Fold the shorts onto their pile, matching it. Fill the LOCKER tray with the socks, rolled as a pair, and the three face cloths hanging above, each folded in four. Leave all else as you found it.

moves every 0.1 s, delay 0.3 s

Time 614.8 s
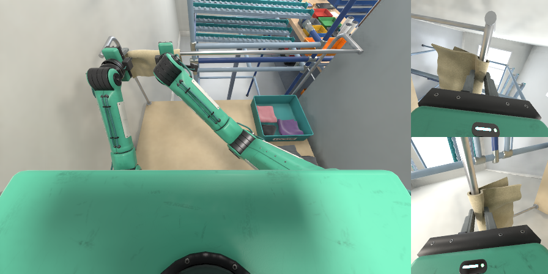C563 R459590396481531593500595469022e536624303 L417590396499520598500402520023e419645276 E500562

hold
hold
R502496498 L502496498
R502496497 L502496497
R502496496 L502495496
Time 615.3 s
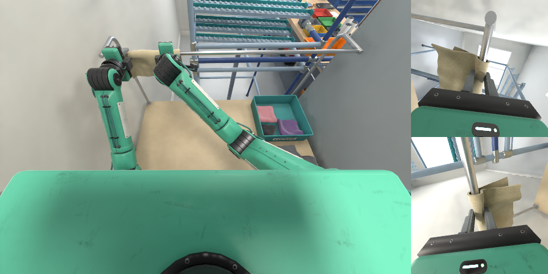C563 R459590396481531593500595469022e535624303 L417590396499520598500402520023e419645276 E500562

R502495495 L502495495
hold
R501495495 L501495494
R501496495
R502496495501500500500 L501496495
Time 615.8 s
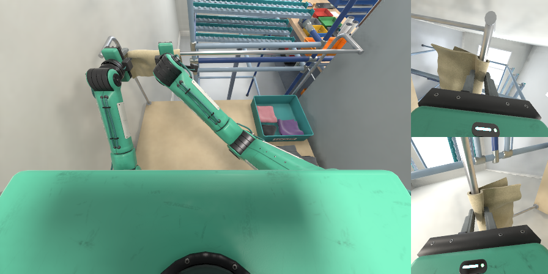C563 R459590395481531593500595469022e536624302 L417590395499520598500402520023e419645275 E500562

R502496495501500500497 L502496495
R502496496 L502496495
R502496496 L502496495
R502497497501500500497 L502495495
R502498497
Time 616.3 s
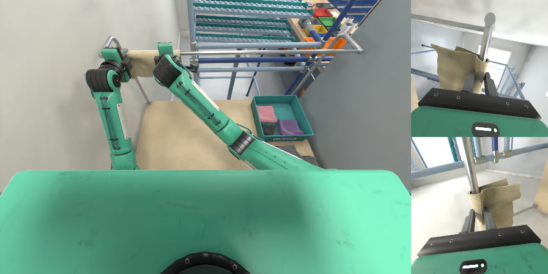C563 R459589394481531593500595469021e535625302 L417590394499520598500402520023e419645275 E500562

R502498498500500500497 L502496497
L501497498
R502500499500500500497 L501499499501500501497
R501500498 L501500499
R501499497500500500497 L501500499500500500500
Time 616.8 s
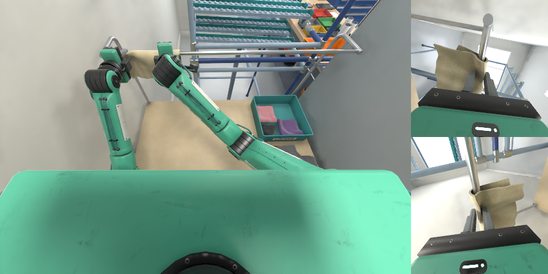C563 R459588393481530593500595469016e535625302 L417589393499519598500402519021e419646275 E500562

R501499497 L501500498500500500497
R502499497501500500497
R502498496 L501500498500500500497
L501499497
R501499497 L501499497500500500497
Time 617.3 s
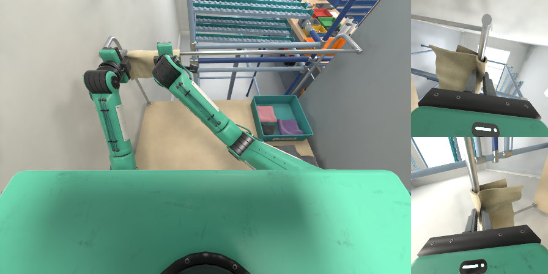C563 R459588392481530593500595469009e535625302 L417588392499519598500402519016e418646274 E500562

R501499497 L501499497
L502499497500500500497
R501499498499500500497
L502499499500500500497
R501499499
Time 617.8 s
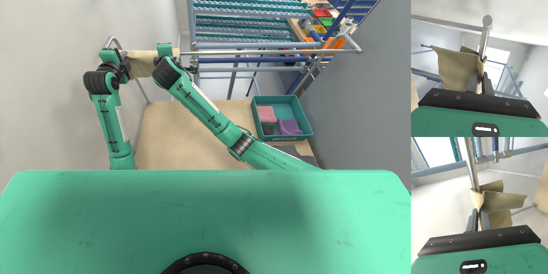C563 R459588391481530594501595470008e535626301 L417588391499519598500402519008e418646274 E500562

hold
hold
R501499500500500500507
hold
hold
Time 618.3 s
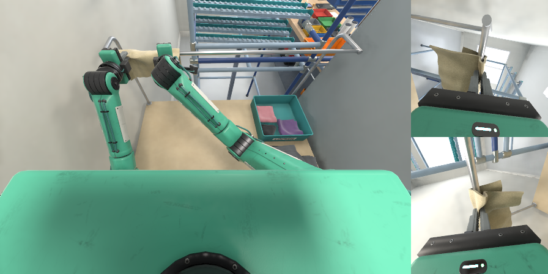C563 R459588391481530593501595469005e535626302 L417588391499518598500402518006e418646274 E500562

hold
hold
hold
hold
hold
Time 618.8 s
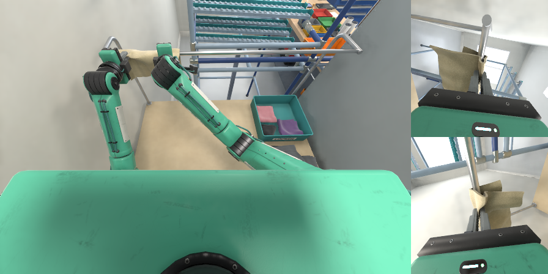C563 R459588391481530593501595469006e535626302 L417588391499518598500402518006e418646274 E500562

hold
hold
hold
hold
hold
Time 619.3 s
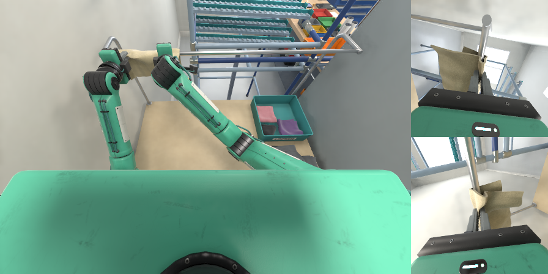C563 R459588391481530593501595469006e535626302 L417588391499518598500402518006e418646274 E500562

hold
hold
hold
hold
hold
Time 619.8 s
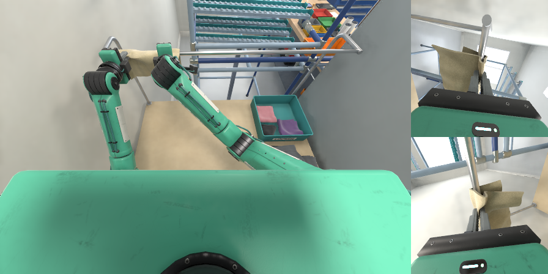C563 R459588391481530593501595469006e535626302 L417588391499518598500402518006e418646274 E500562

hold
R501499500500500500492 L501500499499500500497
hold
hold
R501500499
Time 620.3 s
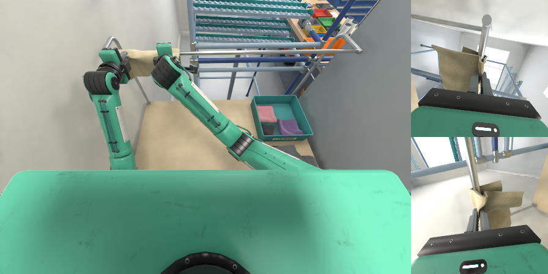C563 R459588391481530593501595469006e535626302 L417588391499518598500402518006e418646274 E500562

Re502498502
hold
hold
hold
hold
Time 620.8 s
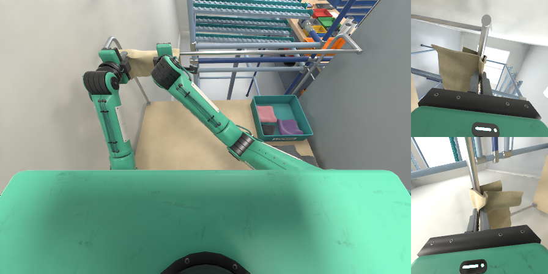C563 R459588391481530594501595470005e535626302 L417588391499518598500402518005e418646274 E500562

hold
hold
R502495495501500501500 L501496495
R503490491502500501500 L501491490498500500500e500498505
R503488488502500500500 L501488488497500500500e499497507
R503487487502500500500 L501487488e498497507
